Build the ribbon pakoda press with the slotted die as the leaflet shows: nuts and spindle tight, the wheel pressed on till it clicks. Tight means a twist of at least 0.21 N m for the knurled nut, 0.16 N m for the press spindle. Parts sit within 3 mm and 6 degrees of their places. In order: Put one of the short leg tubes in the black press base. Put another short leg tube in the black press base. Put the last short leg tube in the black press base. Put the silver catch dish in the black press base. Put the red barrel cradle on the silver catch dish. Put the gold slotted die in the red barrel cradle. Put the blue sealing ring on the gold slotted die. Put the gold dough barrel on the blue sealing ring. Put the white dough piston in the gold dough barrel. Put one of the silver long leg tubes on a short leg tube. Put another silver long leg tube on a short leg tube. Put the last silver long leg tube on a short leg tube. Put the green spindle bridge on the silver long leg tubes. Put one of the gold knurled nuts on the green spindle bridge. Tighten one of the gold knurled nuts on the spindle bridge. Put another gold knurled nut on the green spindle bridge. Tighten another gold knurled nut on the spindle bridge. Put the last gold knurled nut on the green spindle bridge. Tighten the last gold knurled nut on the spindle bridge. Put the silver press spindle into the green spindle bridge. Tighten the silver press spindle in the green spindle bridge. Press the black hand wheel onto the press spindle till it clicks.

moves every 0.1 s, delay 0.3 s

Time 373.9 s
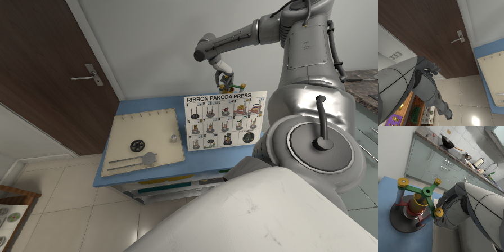C550 R544602414500600500595500469024t515530634i526571635m507570636r489547560e573520360 L356542295500600500558500418104t509510633i525388635m507387635r489387631e347546208 E465550

Rm499504500r500499506
R502499499m499500500r500499505
Rm500499501r500498504
Rr500499503
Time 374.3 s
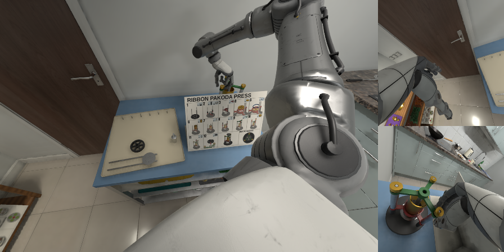C550 R544602414500600500590500456034t515526634i526576636m507577635r489545566e567514360 L356543295500600500558500418104t509510633i525388635m507387635r489387631e348546208 E465550

hold
R500499499m500499500
R501499499
hold
